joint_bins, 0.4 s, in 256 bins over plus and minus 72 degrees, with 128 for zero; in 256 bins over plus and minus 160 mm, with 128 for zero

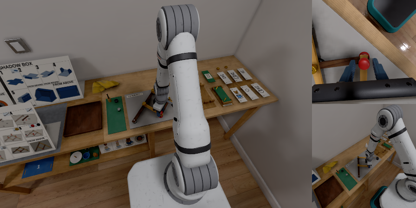R joints 2 40 126 -1 13 132, 470 -16 58, 1 -1 -100, -73 68 -1, 41. Torso joints 580. Base. Head -14 53. Camera -4 132 803, 58 -14 -80, -24 -97 0

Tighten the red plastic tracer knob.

128 128 128 131 128 34 95 128 128 128 128 128 128
